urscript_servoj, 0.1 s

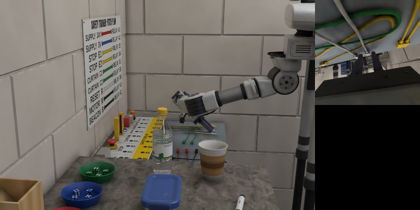R joints -12 72 96 83 -118 -98 -73, 552 -291 24, -74 1 -67, -1 -100 0, 25. Torso joints 685. Base. Camera 363 1634 641, 23 -94 -25, -97 -24 0
servoj([-0.2134, 1.2541, 1.6673, 1.4529, -2.0582, -1.7053, -1.2666])
rq_move(198)
set_torso([0.685])
set_base([0.000, 0.000, 0.0000])

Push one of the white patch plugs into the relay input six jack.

servoj([-0.2179, 1.2431, 1.6745, 1.4598, -2.0485, -1.6963, -1.2668])
